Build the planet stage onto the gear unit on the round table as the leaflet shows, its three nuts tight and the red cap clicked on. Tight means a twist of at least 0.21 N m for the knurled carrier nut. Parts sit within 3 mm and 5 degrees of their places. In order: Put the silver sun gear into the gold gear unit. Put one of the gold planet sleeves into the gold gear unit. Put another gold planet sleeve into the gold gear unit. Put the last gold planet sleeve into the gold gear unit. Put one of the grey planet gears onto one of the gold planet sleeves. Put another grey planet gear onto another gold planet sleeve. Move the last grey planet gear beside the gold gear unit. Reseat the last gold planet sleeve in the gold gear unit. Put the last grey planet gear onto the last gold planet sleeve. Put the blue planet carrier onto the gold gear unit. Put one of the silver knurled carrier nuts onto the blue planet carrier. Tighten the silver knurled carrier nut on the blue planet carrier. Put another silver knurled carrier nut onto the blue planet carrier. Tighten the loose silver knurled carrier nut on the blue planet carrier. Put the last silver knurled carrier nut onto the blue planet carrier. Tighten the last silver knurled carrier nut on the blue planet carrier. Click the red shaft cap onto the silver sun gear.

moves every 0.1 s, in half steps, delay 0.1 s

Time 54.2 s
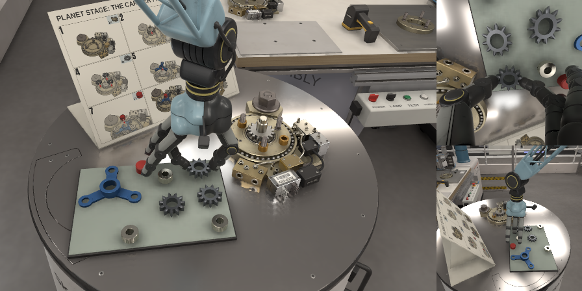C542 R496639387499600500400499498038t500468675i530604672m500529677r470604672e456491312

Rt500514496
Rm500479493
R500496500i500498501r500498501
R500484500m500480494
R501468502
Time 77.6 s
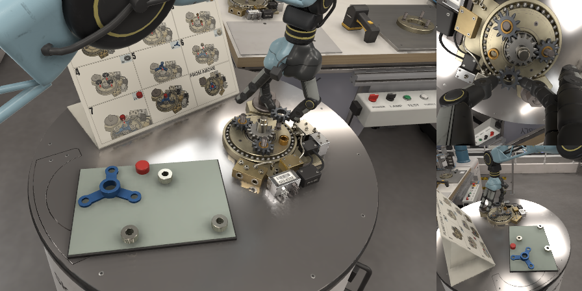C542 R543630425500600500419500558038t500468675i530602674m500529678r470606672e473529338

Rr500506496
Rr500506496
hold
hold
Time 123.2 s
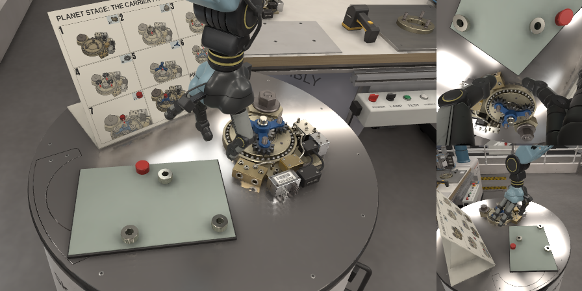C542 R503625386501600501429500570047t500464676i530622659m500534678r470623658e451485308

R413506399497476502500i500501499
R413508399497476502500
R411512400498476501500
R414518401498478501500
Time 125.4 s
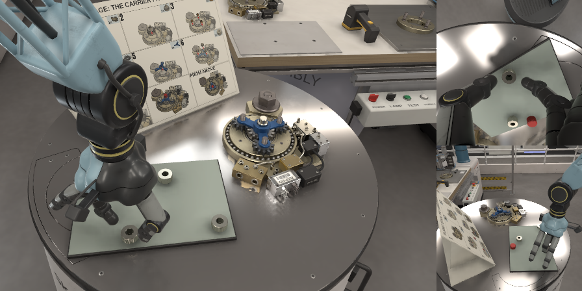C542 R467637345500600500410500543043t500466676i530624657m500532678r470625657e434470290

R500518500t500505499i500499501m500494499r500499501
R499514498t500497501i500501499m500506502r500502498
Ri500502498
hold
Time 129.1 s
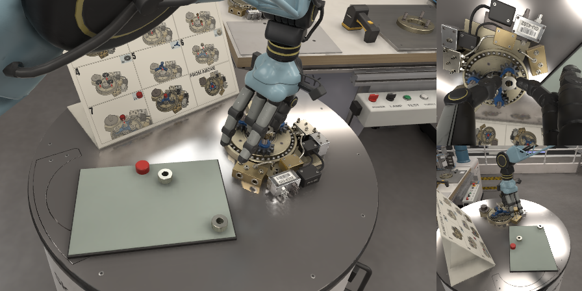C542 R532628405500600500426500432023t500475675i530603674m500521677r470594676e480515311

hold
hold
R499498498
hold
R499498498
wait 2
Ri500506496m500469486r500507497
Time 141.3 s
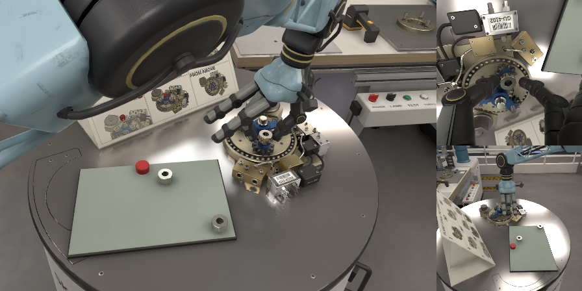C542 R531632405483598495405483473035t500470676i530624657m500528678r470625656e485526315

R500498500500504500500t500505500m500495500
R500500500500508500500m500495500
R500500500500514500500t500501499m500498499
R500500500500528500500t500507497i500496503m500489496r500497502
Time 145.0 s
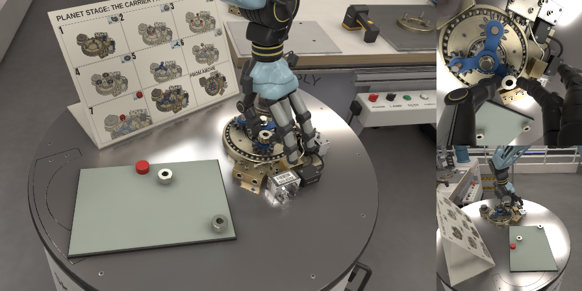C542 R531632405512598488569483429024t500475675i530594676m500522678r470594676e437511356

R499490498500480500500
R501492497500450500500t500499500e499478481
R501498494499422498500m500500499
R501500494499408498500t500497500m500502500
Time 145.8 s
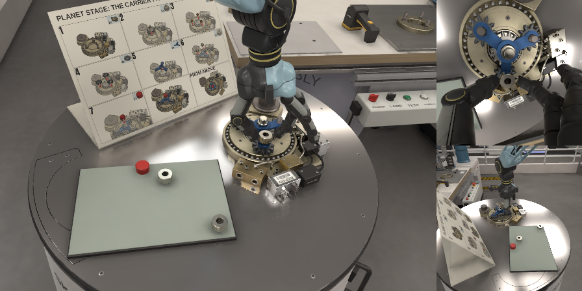C542 R532631405517598502598482510032t500470675i530594676m500525678r470594676e442502344

R501500497500412500500t500501500i500510495r500509495
R501500497500412500500i500515492m500501500r500515491
R502500499500412500500i500516490m500501500r500518488
R502500499501414502500t500500501i500515489r500517488
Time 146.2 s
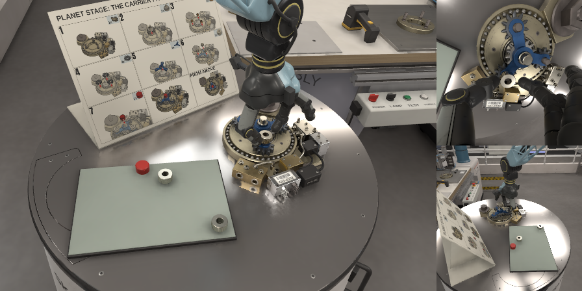C542 R532631405514598511573482566033t500470675i530608670m500527678r470607669e450498332

R503500498499414503500t500499500i500512491r500512491
R503500498498412501500i500508494r500506496
R500500500500410500500i500505496r500503498
R500500500501408502500i500502498r500502499
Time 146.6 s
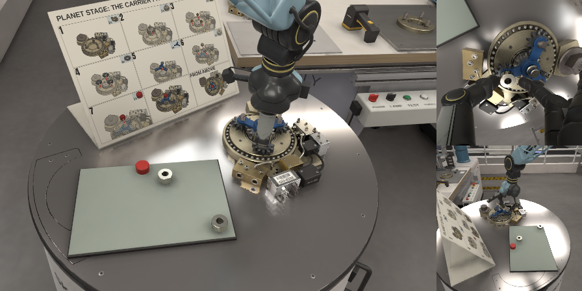C542 R532631405504599516520483597035t500470676i530622659m500527678r470623659e461500322

R502500499499408503500r500502499
R502502499499408503500i500501499
R500502500498406501500i500501499
R503500501500406500500r500501499
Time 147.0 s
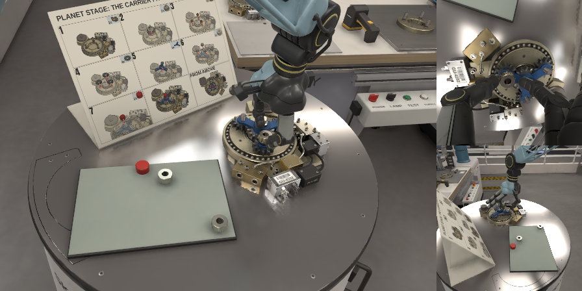C542 R531631405493599515457483589035t500469676i530624657m500527678r470624658e472507314

R501500502500404500500
R501502502498404501500
R499502503498404501500
R501500502498404501500
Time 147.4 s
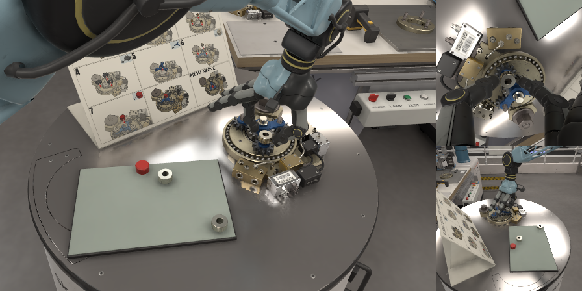C542 R532631405485599507410483541035t500469676i530624657m500527678r470623658e480516312

R500504500500404500500
R498508501500408500500
R498508501500438500500
hold
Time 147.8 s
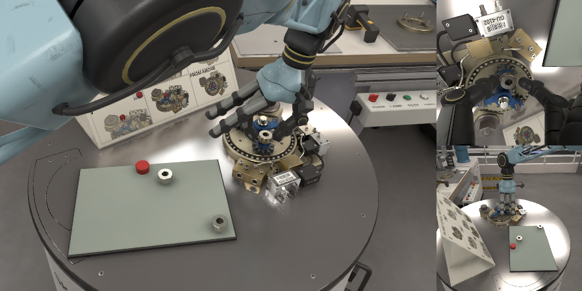C542 R532632405483598497404483477035t500469676i530624657m500527678r470623658e485524314

hold
hold
R500500500499504498500t500501500
R498500501499508498500t500504500m500496500
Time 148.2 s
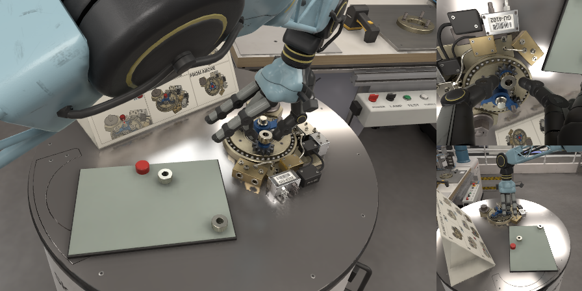C542 R532632405483598496405483473035t500469676i530624657m500527678r470623658e485526315

R498498501500512500500
R499500498500520500500t500504500
R501500497500548500500t500501500m500500501r500501499
R501500497500578500500t500506498i500497503m500491497r500499500
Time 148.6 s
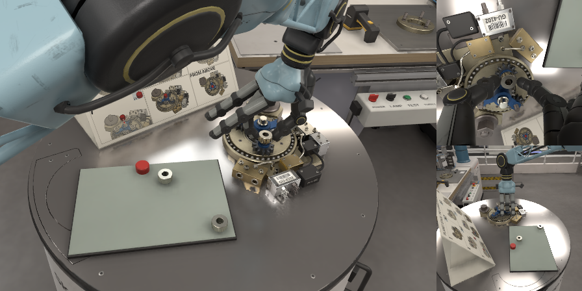C542 R532632405483599497403483485028t500472676i530624657m500524678r470623658e485525315

R501498497501594502500t500516494i500495505m500476490r500497503
R501498497503596501500t500525490i500493506m500464482r500494505
R501498497503596501500t500522491i500492506m500466484r500493505
R498498497502596499500t500522491i500492506m500466484r500492506
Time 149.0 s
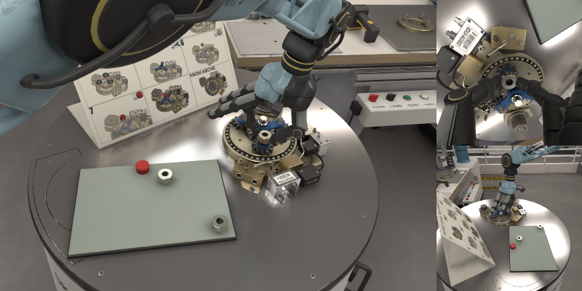C542 R532632405485599508413483547023t500475675i530619662m500521677r470618663e482518313

R497498499500596500500t500521492i500492506m500467485r500492506
R497496499501596502500i500492505m500468485r500492505
R497496499503594501500t500520492i500492505m500469486r500494504
R498498501502592499500t500519493i500492505m500471487r500497501
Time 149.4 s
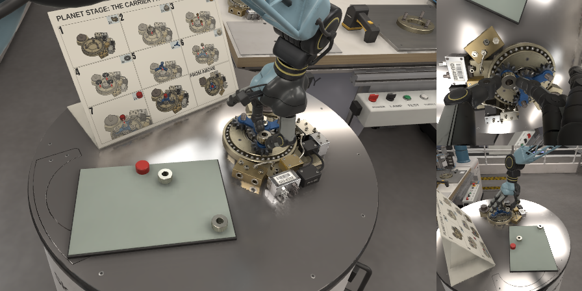C542 R531632405493599515463483591023t500475675i530608669m500521677r470607671e474509313

R498498501502592499500i500492505r500496502e444462538
R498498501503592501500i500493504m500472488r500496502
R498498501502590499500t500518493m500473488r500494503
R497498502500588500500t500518494r500495503
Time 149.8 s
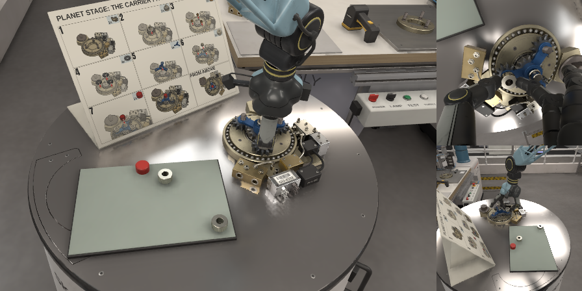C542 R532632405504599517527483595023t500475675i530600674m500521677r470603673e464502320

R497498502500588500500i500498501r500495502
R498498504502588499500
R498498504502586499500t500517494m500474489
R498498504500586500500i500499500m500475489r500497501
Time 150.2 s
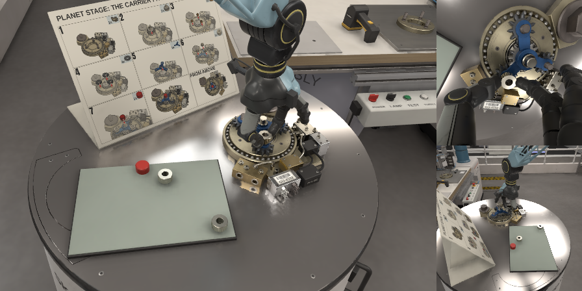C542 R532632405513599511577483561023t500475675i530598675m500521677r470597675e453499330

R498498504500588500500i500499500m500476490
R498498504499590498500i500498500
R499498503499592498500
R501498504499592498500
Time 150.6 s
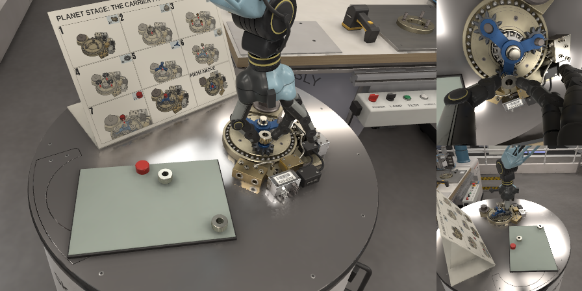C542 R531632405517599501599483504023t500475675i530596676m500521677r470595676e444501341

R501498504499594498500
R499498503499596498500t500516494i500499501m500476490
R499498503500588500500t500515495m500477490
R498498501500554500500
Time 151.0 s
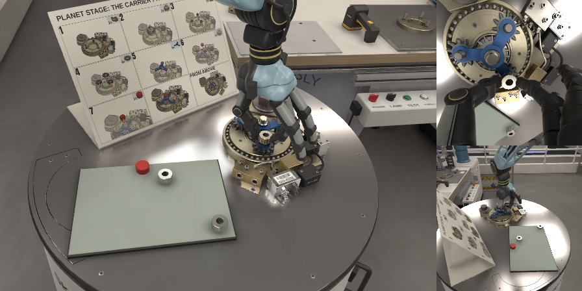C542 R531632405514599490579483441023t500475675i530595676m500522677r470595676e438508353

R500498500
R500498500499502498500t500514495m500477491
R500498500
hold
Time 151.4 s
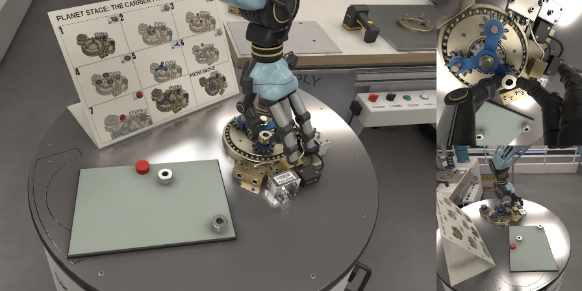C542 R531632405512598488569483429023t500475675i530594677m500522677r470595676e437511356

Rt500510497m500484494
R500496500t500503499m500495498
R500494500500498500500t500499500m500501500
R500492500500492500500
R500492500500478500500t500499500
R501494497498448501500m500500499
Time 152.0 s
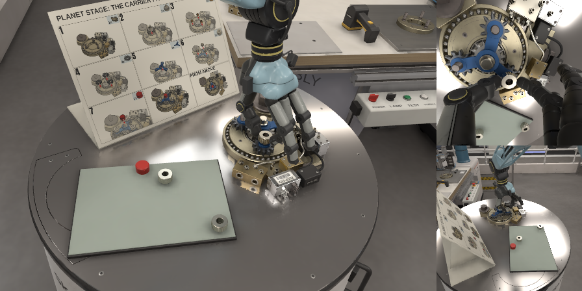C542 R531632405513598488570483431027t500473675i530594677m500524678r470595676e437511355

R504496495498420501500t500497500m500502500
R504498495500406500500
R502498496502406499500m500502500
R499498498500410500500
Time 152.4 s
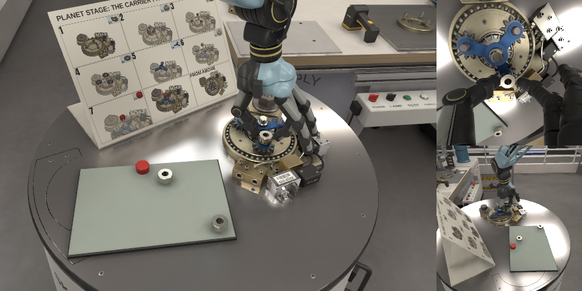C542 R532631405516599495595483472031t500471675i530594677m500525678r470594676e440505349

R499500498500412500500
R501500497500412500500
R502500496500412500500i500502499r500502499
R501498497500412500500i500513493m500501500r500513494
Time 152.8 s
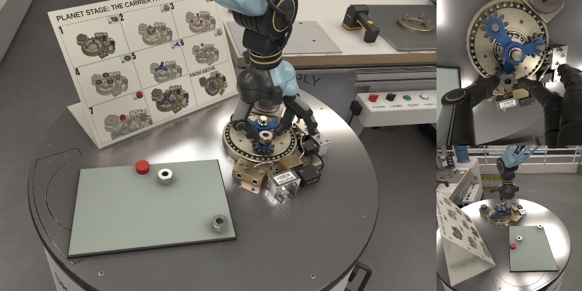C542 R532631405517598505592483534032t500470675i530594677m500526677r470594676e446500337

R501500497501412502500e548498446
R501500497501412502500i500509495m500501500r500509495
R502500499501412502500i500510494m500501500r500509494
R502500499500412500500i500513492r500512491
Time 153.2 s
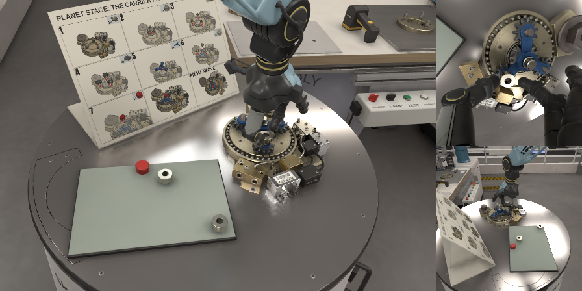C542 R532631405510599514554483582033t500470675i530606670m500527678r470606671e456499327

R503500498498410501500i500512492r500512491
R502502499498410501500i500508494r500508494
R503502501499410503500i500505495r500506495
R503502501501408502500i500503497r500504497
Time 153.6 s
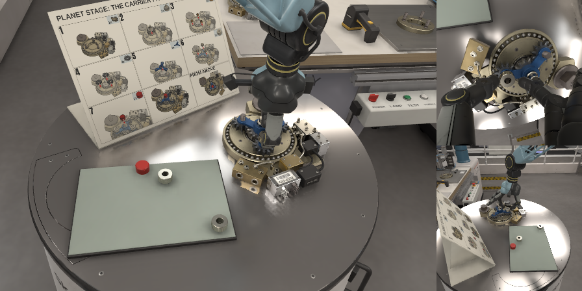C542 R532631405500599516494484598034t500470675i530620661m500527678r470619662e467503318

R502500499501406502500i500505496r500504497
R500500500498404501500i500505496
R501500502498404501500t500499500r500501499
R501502502498404501500i500503497
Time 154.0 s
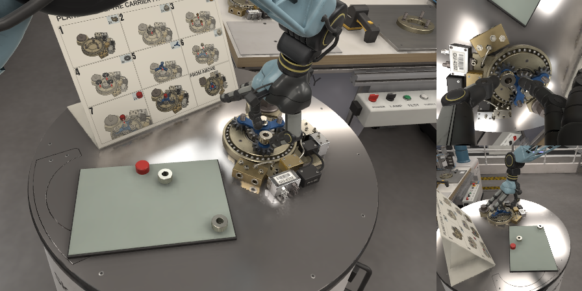C542 R532630405489599513435483574034t500470675i530621660m500527678r470624657e477511313

R500502500500404500500i500502498
R498502501500404500500r500501499
R499504503500404500500
R501510502497410499500
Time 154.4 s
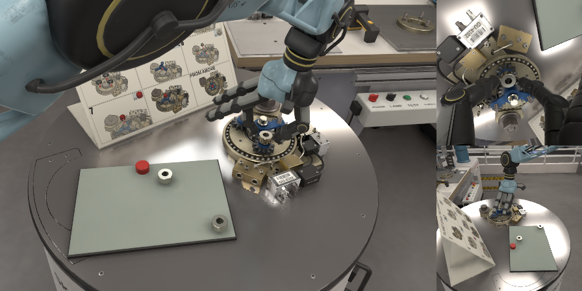C542 R532631405483598503403483515035t500469675i530624657m500527678r470624657e483520313

R500508500497442499500
hold
R499500498500498500500
R500500500
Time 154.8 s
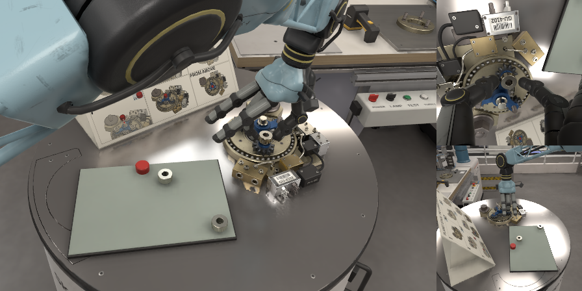C542 R532632405483598495405483473035t500469675i530624657m500527678r470624657e485525316

hold
hold
hold
R499500498500504500500t500502500m500498500
